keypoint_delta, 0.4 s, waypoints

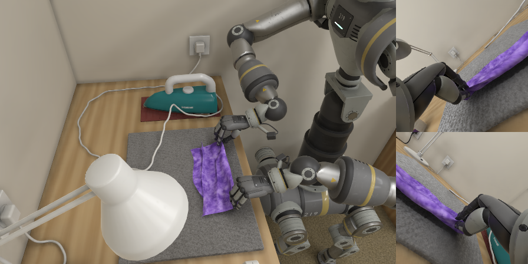R 73 682 676, -48 87 -7, -86 -49 -13, 0, tips 12 30 103, 18 39 104, 3 37 105, -11 38 102, -24 40 92. L 101 683 465, -48 87 -6, 87 49 11, 0, tips 13 -28 104, 18 -39 104, 4 -36 105, -11 -38 102, -23 -40 92. Camera 1633, 1 69 73, 100 -1 0

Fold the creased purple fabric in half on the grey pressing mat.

R488471498506503502506504502t503521491i498486493m502494497r500500500l500500500 L487472497508504502507505502t502477490i498514493m500505497r500500500l500499500
